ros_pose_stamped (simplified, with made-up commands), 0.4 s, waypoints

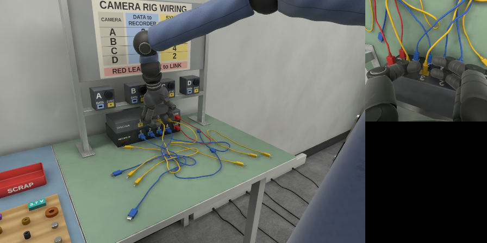R 951 -115 885, 15 -23 -96, -5 97 -24, 23, tips 0 -24 159, 15 21 160, -15 22 160. Base. Camera 63 336 1296, 78 -50 -38, -53 -85 2
pose: {position: {x: 0.9505, y: -0.1148, z: 0.8852}, orientation: {x: -0.035, y: 0.990, z: -0.117, w: 0.071}}
gripper: {position: 0.0227}
thumb: {thumb_x: 0.0000, thumb_y: -0.0238, thumb_z: 0.1592}
index: {index_x: 0.0152, index_y: 0.0212, index_z: 0.1598}
middle: {middle_x: -0.0152, middle_y: 0.0216, middle_z: 0.1600}
base: {forward: 0.0000, left: 0.0000, turn_left: 0.000}

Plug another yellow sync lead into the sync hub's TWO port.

pose: {position: {x: 0.9432, y: -0.1155, z: 0.8906}, orientation: {x: -0.035, y: 0.990, z: -0.117, w: 0.071}}
thumb: {thumb_x: 0.0000, thumb_y: -0.0242, thumb_z: 0.1584}
index: {index_x: 0.0152, index_y: 0.0224, index_z: 0.1599}
middle: {middle_x: -0.0152, middle_y: 0.0225, middle_z: 0.1601}
base: {forward: 0.0001, left: 0.0000, turn_left: 0.000}
